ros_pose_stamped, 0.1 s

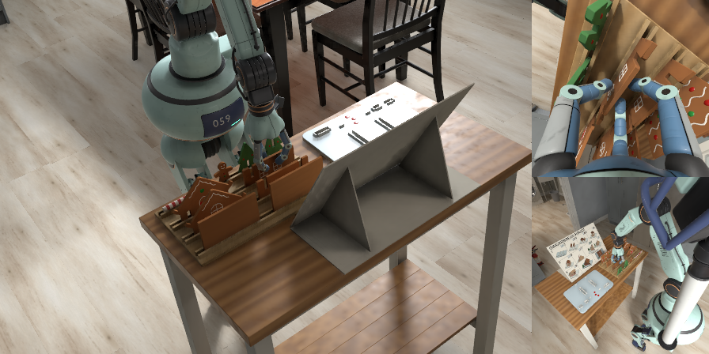R 442 -97 64, 0 0 -100, 100 -3 0, 27, tips 0 -21 147, 19 11 147, -19 11 146. Base. Camera 1593 -790 1080, -68 40 -62, 58 80 -12
pose: {position: {x: 0.4416, y: -0.0971, z: 0.0642}, orientation: {x: -0.717, y: -0.697, z: 0.001, w: 0.002}}
gripper: {position: 0.0274}
thumb: {thumb_x: 0.0000, thumb_y: -0.0215, thumb_z: 0.1467}
index: {index_x: 0.0188, index_y: 0.0107, index_z: 0.1468}
middle: {middle_x: -0.0190, middle_y: 0.0110, middle_z: 0.1464}
base: {forward: 0.0000, left: 0.0000, turn_left: 0.000}

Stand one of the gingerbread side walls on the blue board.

pose: {position: {x: 0.4414, y: -0.0968, z: 0.0643}, orientation: {x: -0.717, y: -0.697, z: 0.001, w: 0.002}}
gripper: {position: 0.0188}
thumb: {thumb_x: 0.0000, thumb_y: -0.0167, thumb_z: 0.1466}
index: {index_x: 0.0138, index_y: 0.0082, index_z: 0.1467}
middle: {middle_x: -0.0151, middle_y: 0.0090, middle_z: 0.1464}
base: {forward: -0.0003, left: -0.0002, turn_left: 0.000}
